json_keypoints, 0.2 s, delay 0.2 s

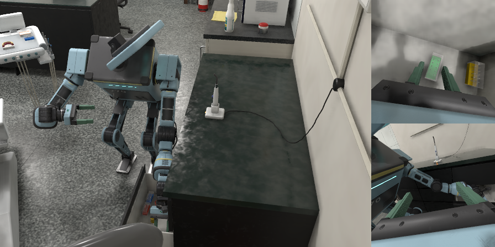R 492 -62 453, -30 95 -7, 95 30 0, 110. L 798 333 25, 58 4 -81, 6 -100 -1, 44. Camera 1831 614 1432, -80 -13 -59, -16 99 0
{"right": {"points": [527.9, -176.4, 461.1, 430.0, -81.7, 452.4, 554.1, -42.7, 452.9]}, "left": {"points": [728.2, 328.2, 122.6, 799.8, 301.0, 24.8, 796.1, 365.3, 25.4]}}

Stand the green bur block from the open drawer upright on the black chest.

{"right": {"points": [527.9, -176.4, 460.9, 430.1, -81.7, 452.3, 554.1, -42.7, 452.8]}, "left": {"points": [728.3, 328.4, 122.8, 799.1, 315.2, 25.2, 797.0, 351.5, 25.5]}}
